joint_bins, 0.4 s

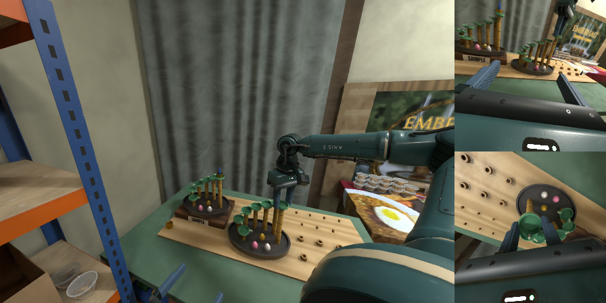R joints 15 113 -18 109 -69 81 27, 335 -479 201, 0 0 -100, 29 96 0, 42. L joints 28 22 -73 111 155 7 58, 344 -156 111, 33 -94 7, -94 -34 0, 110. Torso joints 357. Base. Head -38 18. Camera 103 -57 530, 75 -58 -31, -61 -79 0

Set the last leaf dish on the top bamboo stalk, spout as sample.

127 127 127 128 127 127 129 91 128 128 128 128 128 128 128 255 128 128 128 128 128 128
